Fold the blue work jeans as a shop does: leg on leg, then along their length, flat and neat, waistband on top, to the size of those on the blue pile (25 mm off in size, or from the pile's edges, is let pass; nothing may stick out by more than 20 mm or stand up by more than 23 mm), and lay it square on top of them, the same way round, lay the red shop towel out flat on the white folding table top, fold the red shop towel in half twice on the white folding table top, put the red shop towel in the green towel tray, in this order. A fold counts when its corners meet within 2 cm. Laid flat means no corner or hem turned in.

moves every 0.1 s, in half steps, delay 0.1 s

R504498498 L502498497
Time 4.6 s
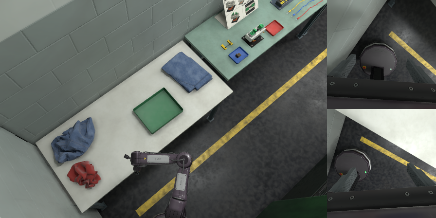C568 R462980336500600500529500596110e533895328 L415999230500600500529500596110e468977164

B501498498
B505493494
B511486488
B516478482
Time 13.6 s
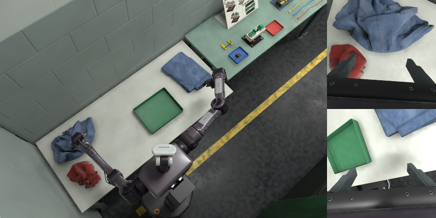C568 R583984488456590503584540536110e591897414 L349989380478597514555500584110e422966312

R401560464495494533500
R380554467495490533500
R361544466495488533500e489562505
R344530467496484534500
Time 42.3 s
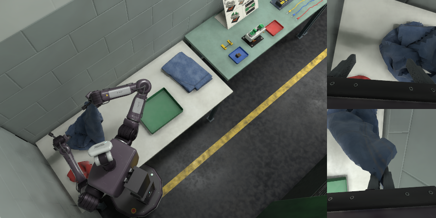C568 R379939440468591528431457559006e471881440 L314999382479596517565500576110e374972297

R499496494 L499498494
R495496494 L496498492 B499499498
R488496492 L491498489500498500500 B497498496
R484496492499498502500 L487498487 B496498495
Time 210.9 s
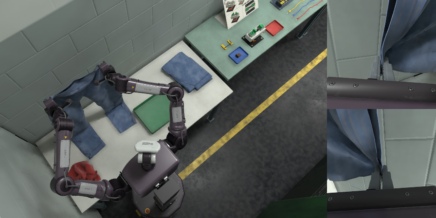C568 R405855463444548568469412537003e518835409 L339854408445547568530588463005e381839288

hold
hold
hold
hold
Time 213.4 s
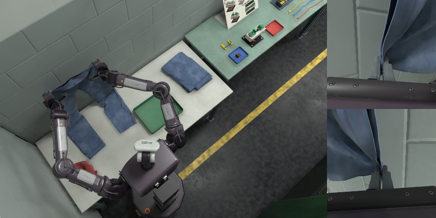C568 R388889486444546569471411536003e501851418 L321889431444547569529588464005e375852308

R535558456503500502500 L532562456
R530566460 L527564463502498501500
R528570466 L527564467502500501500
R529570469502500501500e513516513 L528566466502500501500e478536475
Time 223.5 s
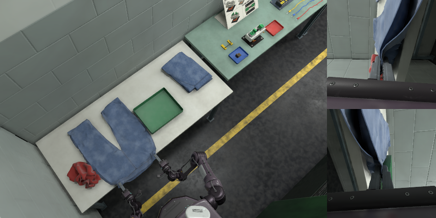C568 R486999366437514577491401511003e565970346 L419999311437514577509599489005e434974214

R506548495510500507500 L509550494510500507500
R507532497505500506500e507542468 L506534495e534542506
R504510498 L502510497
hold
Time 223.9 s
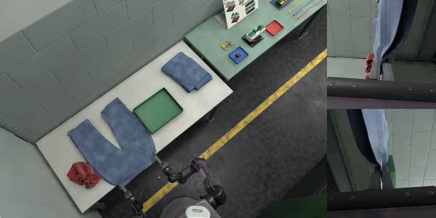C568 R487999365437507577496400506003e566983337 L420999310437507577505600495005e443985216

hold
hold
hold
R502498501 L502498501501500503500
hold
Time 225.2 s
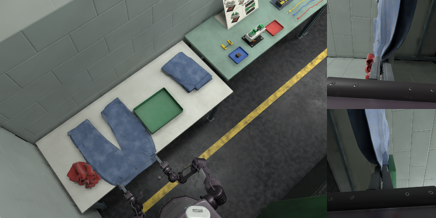C568 R487999366437507577496400506003e567984337 L420999310437507577504600494005e443986216

hold
hold
hold
hold
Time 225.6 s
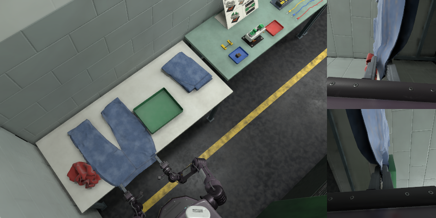C568 R487999366437507577496400506003e567984337 L420999310437507577504600494026e443986216

hold
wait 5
L503498502
hold
R503498499 L502498501
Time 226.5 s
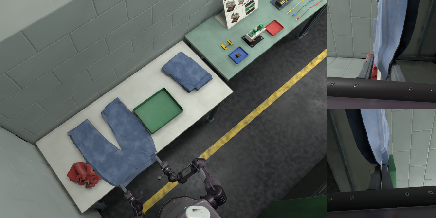C568 R487999366437507577496400506003e567984337 L420999310437507577504600494034e443986216

hold
hold
L518496476e503506481
L533492455e506510456
L534486446e506508448
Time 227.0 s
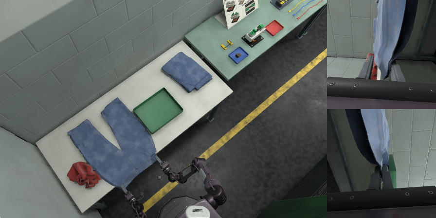C568 R487999366437507577496400506003e567984337 L423999307437508577505600494034e443986214

L526480450500500500533e502500451
L510468456495500497500e489482442
L495456461491500492500e478462429
L483444464490500490500e475446427
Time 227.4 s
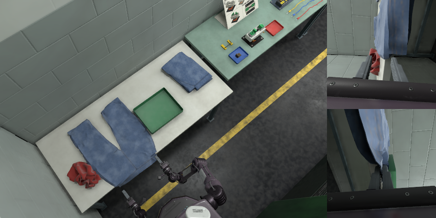C568 R487999366437507577496400506003e567984337 L426999297437511577507599491048e443985201

L475436466487500491500
R501498498 L473434469488502489500
L471432468490502490500
L471434468490500490500
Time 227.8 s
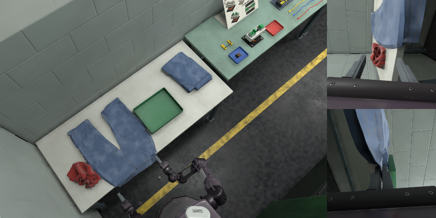C568 R487999366437507577496400506003e567984337 L420999288439525575516597481067e436965182

L474436468488500489500
L475436469487500491500
L477440470488500492500
L486464481492500494500
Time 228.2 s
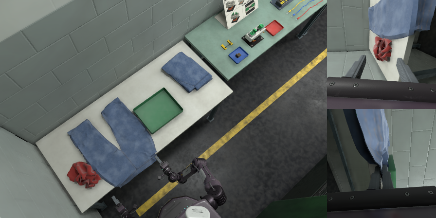C568 R487999366437507577496400506003e567984337 L414999282441535572522594473067e436951172

L497488493
hold
hold
hold
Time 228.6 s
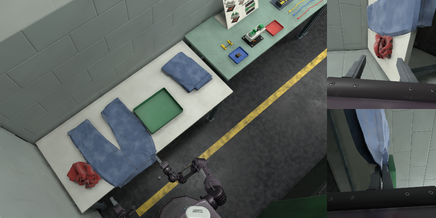C568 R487999366437507577496400506003e567983337 L413999280441538571524593470067e437944168

hold
hold
hold
hold
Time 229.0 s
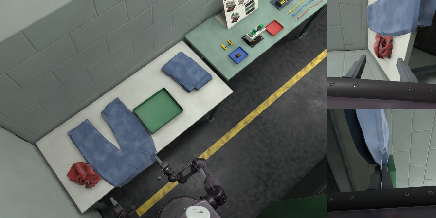C568 R487999366437507577496400506003e567983337 L413999280441538571524593470067e437944168

hold
hold
hold
hold
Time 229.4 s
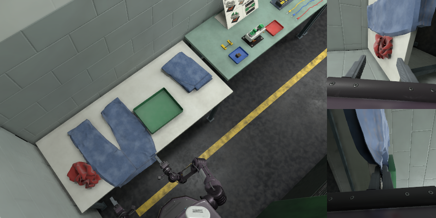C568 R487999366437507577496400506003e567983337 L413999280441538571524593470067e437944168

hold
hold
hold
hold
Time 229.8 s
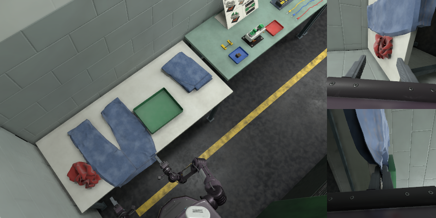C568 R487999366437507577496400506003e567983337 L413999280441538571524593470067e437944168

hold
hold
hold
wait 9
Re512510496
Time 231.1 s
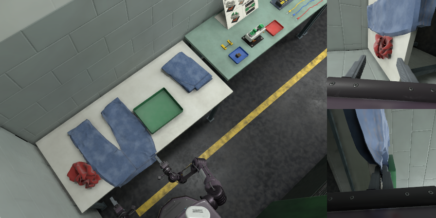C568 R487999366437507577496400506003e567983337 L413999280441538571524593471067e437944168

Re529520493
Re537524489
Re537524484
Re534524482
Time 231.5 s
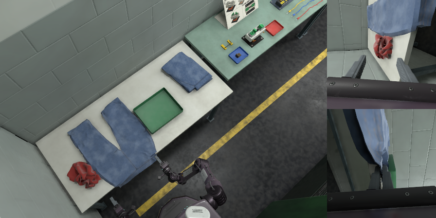C568 R487999366437507577495400506003e572987336 L413999280441538572524593471067e437944168

Re532524481
Re532526478
Re531524475
Re530524474
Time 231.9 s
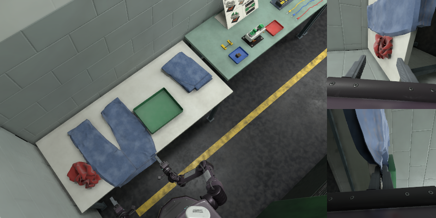C568 R487999366437507577496400506003e582993331 L413999280441538571524593470067e437944168

Re528524473
Re525522471
Re523520470 L503496499
R501484498504498491500 L503488502498500499500
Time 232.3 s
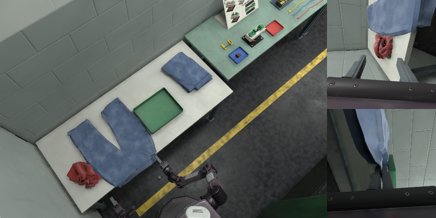C568 R487999366437507577495400506003e587997326 L413999280441538571524593471067e437944168

R499466497510496478500 L504478505498500496500
R498458496512494472500 L503472507495500497500
R497458493513492470500 L504472508493500496500
R493458493513492470500 L504472508493500496500
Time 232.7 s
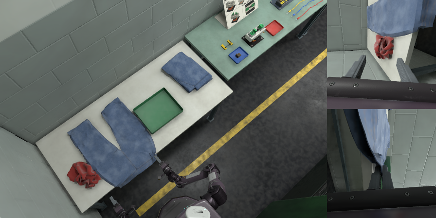C568 R487999365436512576481402500003e592995329 L413999282442540571526591469067e438942166

R488460492512492472500 L506472509496500495500
R488460489514492473500 L503474507495500494500
R489462488514492473500 L504474508493502496500
R485464483512490472500 L503472507495500497500
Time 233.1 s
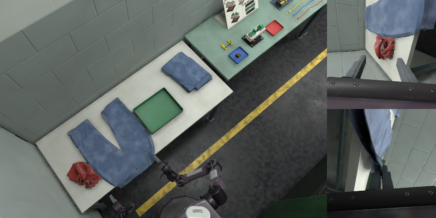C568 R484999363435519574460409488003e594989334 L413999283444546569530589465067e439938164

R480466479512490472500 L503472507493500496500
R478468475512490472500 L504472508493500496500
R477468473512488472500 L503472509493500496500
R476470474514488473500 L503472509493500496500
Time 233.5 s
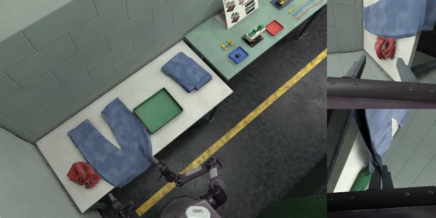C568 R480999359435527571442422477003e593986338 L413997285445551567532586461067e440937164

R474472475514488473500 L504472508496500495500
R470472473512488472500 L504472508496500495500
R467474470512486472500 L504472508493500496500
R467478470512486475500 L502482504
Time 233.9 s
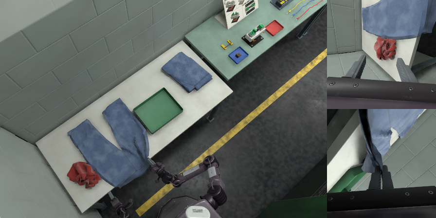C568 R472999352435535568429441462003e586983341 L414990288448556564536583457067e437938167

R466478468512486475500
R466480468512486475500
R468484469514484476500
R468488469517484478500
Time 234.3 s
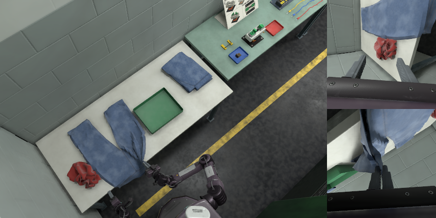C568 R464999346436541564424460449003e578981342 L414989288448557563536582456067e437938167

R466488468518484481500 L504498501
R463490465520484482500e454482503
R460490466520484482500
R462492467520484482500
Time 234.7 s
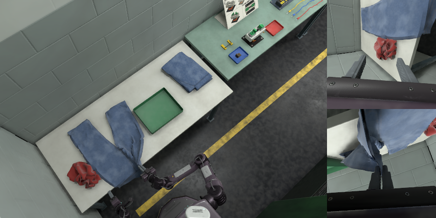C568 R457999340435542563425478437003e570978342 L414989288448557563536582456067e437938168

R465496466520484482500
R466500468520484482500
R466504468520484482500
R465508466520484482500
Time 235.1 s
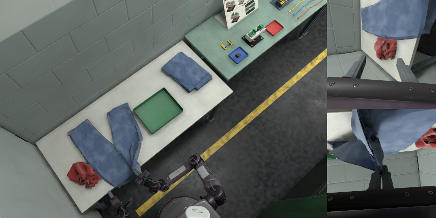C568 R448999333433542562432499427003e560976341 L414989288448557563536582456067e437938168

R464510468521484480500
R464512468521484480500
R464514468520482482500
R468518469520482482500
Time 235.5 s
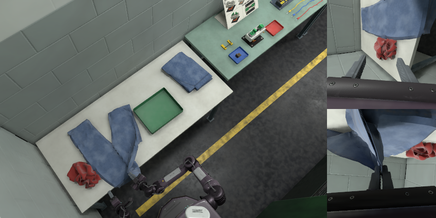C568 R438999325432542560444523420003e549975335 L414989288448557563536582456067e437938168

R471520471520484482500
R470520473521484483500
R472522474521484483500
R474526475520484485500
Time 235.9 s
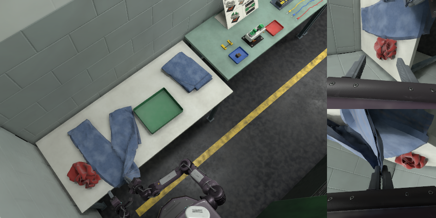C568 R431999319431542558457541420003e544974332 L414989288448557563536582456067e437938168

R475526476520484485500
R479526478521484483500
R480528479521482483500
R484532482520484482500
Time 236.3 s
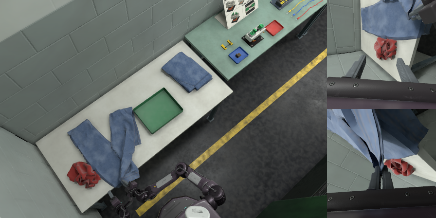C568 R425999314429542557473558424003e537974326 L414989288448557563536582456067e437938168

R485534483521484483500
R486534485521484483500
R486532488521484483500
R491532489521484483500
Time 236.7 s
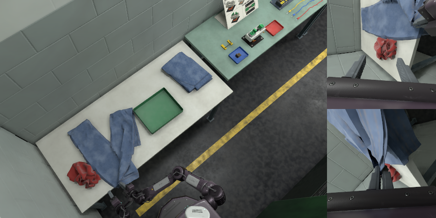C568 R420999311428542555490573432003e532973320 L414989288448557563536582456067e437938168

R493532493521484483500
R497534498521484483500
R499536497520484485500e492510476
R502522497514488490500
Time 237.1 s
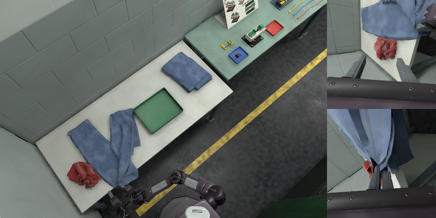C568 R418999309427542554508583445003e528973314 L414989288448557563536582456067e437938168

R504506498
hold
hold
hold
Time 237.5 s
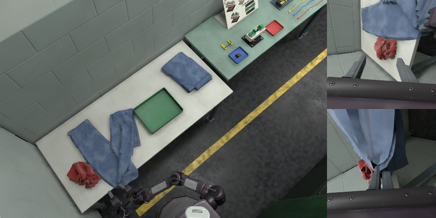C568 R418999309426542553514586451003e528974312 L414989288448557563536582456067e437938168

hold
R503498499
hold
hold
R500500493
R499502487
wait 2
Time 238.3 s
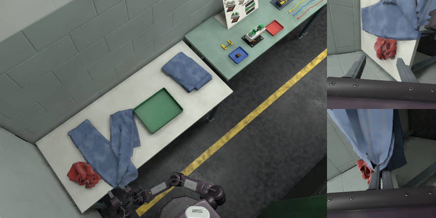C568 R417999307426542553514586451003e528975311 L414989288448557563536582456067e437938168

R503498499
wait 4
R503498499
hold
R512492493500500500521
R527482482
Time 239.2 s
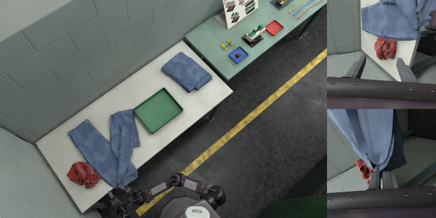C568 R417999307426542553514586451003e528975310 L414989288448557563536582456067e437938168

R537476474
R539478471
R537478474
R537478481 L504500498
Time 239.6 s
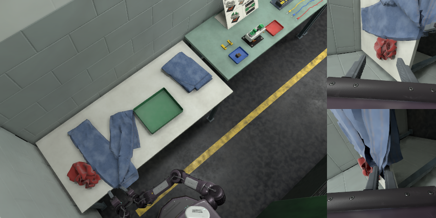C568 R424999302426542553514586451018e529973316 L414989288448557563536582456067e437938168

R535480488497502505531 L504502498502500501522
R536480498488508514500 L506502499503500502500
R535482505483512522500 L507504500504500505500
R534482511482512524500 L508506498505500506500
